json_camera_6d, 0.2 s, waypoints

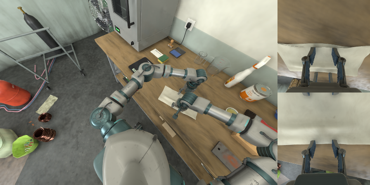R 281 114 687, 9 34 93, 83 49 -26, 48. L 351 17 736, -5 52 85, 83 50 -26, 48. Base. Camera 1588, 0 -46 -89
{"right": {"position": [0.281, 0.114, 0.687], "rotation": [0.543, -0.803, 0.244, 0.835, 0.486, -0.259], "gripper": 0.048}, "left": {"position": [0.351, 0.017, 0.736], "rotation": [0.556, -0.698, 0.452, 0.830, 0.496, -0.256], "gripper": 0.048}, "base": [0.000, 0.000, 0.000]}

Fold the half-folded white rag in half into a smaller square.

{"right": {"position": [0.282, 0.115, 0.691], "rotation": [0.544, -0.803, 0.243, 0.834, 0.487, -0.258], "gripper": 0.048}, "left": {"position": [0.351, 0.018, 0.740], "rotation": [0.566, -0.696, 0.442, 0.823, 0.505, -0.259], "gripper": 0.048}, "base": [0.000, 0.001, 0.000]}
